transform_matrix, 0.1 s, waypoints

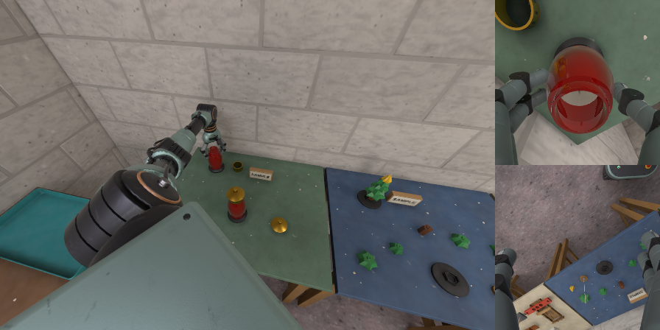R 340 -465 497, 0 0 -100, 0 100 0, 126, tips 0 -75 146, 12 74 147, -12 74 147. L 441 677 107, 0 -1 -100, -99 12 0, 64, tips 0 44 145, 12 -37 146, -12 -38 146. Base. Head 47 47. Camera 104 56 741, 46 51 -72, 74 -68 0
right matrix: -1.000 0.000 0.000 0.340 0.000 1.000 0.003 -0.465 0.000 0.003 -1.000 0.497; gripper: 0.126; thumb: 0.000 -0.075 0.146; index: 0.012 0.074 0.147; middle: -0.012 0.074 0.147
left matrix: -0.119 -0.993 -0.001 0.441 -0.993 0.119 -0.015 0.677 0.015 0.000 -1.000 0.107; gripper: 0.064; thumb: 0.000 0.044 0.145; index: 0.012 -0.037 0.146; middle: -0.012 -0.038 0.146
base: 0.000 0.000 0.000
head: 0.829 0.813

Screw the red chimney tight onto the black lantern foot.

right matrix: -1.000 0.000 0.000 0.341 0.000 1.000 0.001 -0.463 0.000 0.001 -1.000 0.497
left matrix: -0.558 -0.829 -0.016 0.440 -0.829 0.559 -0.016 0.674 0.022 0.004 -1.000 0.095; gripper: 0.049; thumb: 0.000 0.016 0.140; index: 0.012 -0.015 0.142; middle: -0.012 -0.015 0.142
base: 0.000 0.000 -0.001
head: 0.811 0.812
